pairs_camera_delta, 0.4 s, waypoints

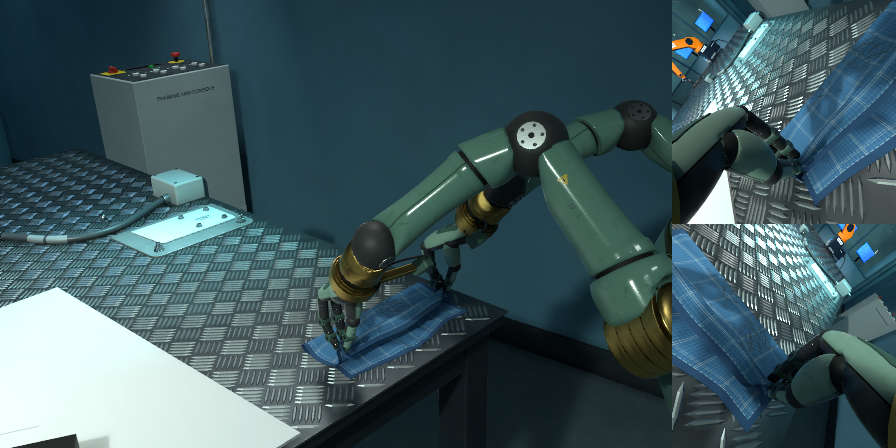R 166 96 1080, 7 92 37, -76 -19 62, 0, tips 12 32 105, 19 42 105, 3 42 105. L 9 160 950, 7 93 37, 61 25 -75, 0, tips 13 -31 105, 18 -42 105, 4 -42 106. Camera 1344, -7 -93 -37

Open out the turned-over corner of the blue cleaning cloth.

R: position x=+4 y=+14 z=+3 rotation rx=+0.0 ry=+0.5 rz=+0.1 thumb thumb_x=+1 thumb_y=+8 thumb_z=-2 index index_x=-1 index_y=-7 index_z=-3 middle middle_x=+0 middle_y=-2 middle_z=-1 | L: position x=+3 y=+14 z=+4 rotation rx=+0.4 ry=+0.7 rz=+0.3 grip=+1 thumb thumb_x=+1 thumb_y=-8 thumb_z=-3 index index_x=-1 index_y=+6 index_z=-2 middle middle_x=+0 middle_y=+3 middle_z=-2
